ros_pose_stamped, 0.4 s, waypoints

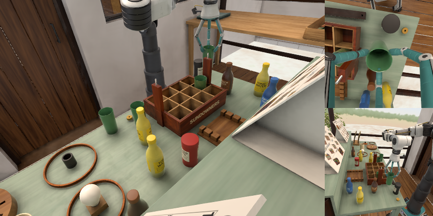R 436 -135 205, 1 1 -100, 65 76 1, 51, tips 0 -31 199, 27 16 199, -28 17 199. Base. Camera 718 -1056 566, -43 67 -60, 87 48 -9
pose: {position: {x: 0.4362, y: -0.1354, z: 0.2048}, orientation: {x: 0.349, y: 0.937, z: 0.005, w: 0.002}}
gripper: {position: 0.0505}
thumb: {thumb_x: 0.0000, thumb_y: -0.0312, thumb_z: 0.1987}
index: {index_x: 0.0270, index_y: 0.0161, index_z: 0.1994}
middle: {middle_x: -0.0277, middle_y: 0.0168, middle_z: 0.1995}
base: {forward: 0.0000, left: 0.0000, turn_left: 0.000}

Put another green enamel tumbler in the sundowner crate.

pose: {position: {x: 0.3737, y: -0.2999, z: 0.2035}, orientation: {x: 0.192, y: 0.981, z: 0.000, w: 0.000}}
gripper: {position: 0.0357}
thumb: {thumb_x: 0.0000, thumb_y: -0.0130, thumb_z: 0.1943}
index: {index_x: 0.0023, index_y: 0.0021, index_z: 0.1915}
middle: {middle_x: -0.0027, middle_y: -0.0002, middle_z: 0.1905}
